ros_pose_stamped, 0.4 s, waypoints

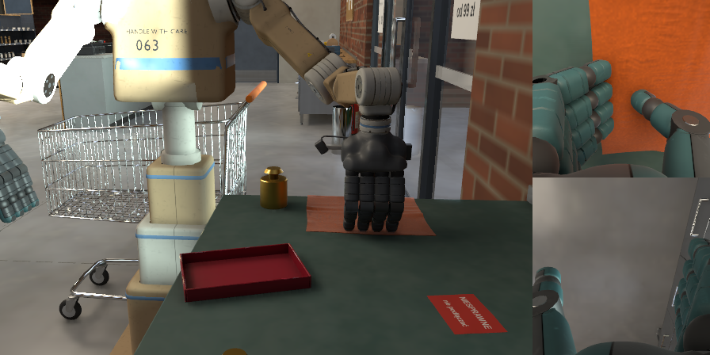R 662 -242 77, 0 0 -100, 0 100 0, 156, tips 0 -96 181, 43 93 184, 14 93 184, -14 93 184, -43 93 184. L 551 539 28, -4 -1 -100, -100 0 4, 23, tips 0 26 180, 43 -22 183, 14 -22 183, -14 -22 183, -43 -22 183. Camera 1566 423 401, -96 -9 -28, -9 100 -1
right_pose: {position: {x: 0.6619, y: -0.2418, z: 0.0768}, orientation: {x: 0.000, y: -1.000, z: 0.002, w: 0.001}}
right_gripper: {position: 0.1564}
right_thumb: {thumb_x: 0.0000, thumb_y: -0.0958, thumb_z: 0.1806}
right_index: {index_x: 0.0427, index_y: 0.0929, index_z: 0.1837}
right_middle: {middle_x: 0.0142, middle_y: 0.0929, middle_z: 0.1837}
right_ring: {ring_x: -0.0142, ring_y: 0.0929, ring_z: 0.1837}
right_little: {little_x: -0.0427, little_y: 0.0929, little_z: 0.1837}
left_pose: {position: {x: 0.5510, y: 0.5393, z: 0.0275}, orientation: {x: 0.708, y: -0.705, z: -0.014, w: 0.018}}
left_gripper: {position: 0.0231}
left_thumb: {thumb_x: 0.0000, thumb_y: 0.0265, thumb_z: 0.1805}
left_index: {index_x: 0.0427, index_y: -0.0224, index_z: 0.1828}
left_middle: {middle_x: 0.0142, middle_y: -0.0224, middle_z: 0.1828}
left_ring: {ring_x: -0.0142, ring_y: -0.0224, ring_z: 0.1828}
left_little: {little_x: -0.0427, little_y: -0.0224, little_z: 0.1828}

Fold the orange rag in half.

right_pose: {position: {x: 0.6617, y: -0.2416, z: 0.0771}, orientation: {x: 0.000, y: -1.000, z: 0.001, w: 0.001}}
left_pose: {position: {x: 0.5524, y: 0.5386, z: 0.0251}, orientation: {x: 0.708, y: -0.706, z: -0.012, w: 0.018}}
left_gripper: {position: 0.0244}
left_thumb: {thumb_x: 0.0000, thumb_y: 0.0263, thumb_z: 0.1808}
left_index: {index_x: 0.0427, index_y: -0.0236, index_z: 0.1833}
left_middle: {middle_x: 0.0142, middle_y: -0.0236, middle_z: 0.1833}
left_ring: {ring_x: -0.0142, ring_y: -0.0236, ring_z: 0.1833}
left_little: {little_x: -0.0427, little_y: -0.0236, little_z: 0.1833}
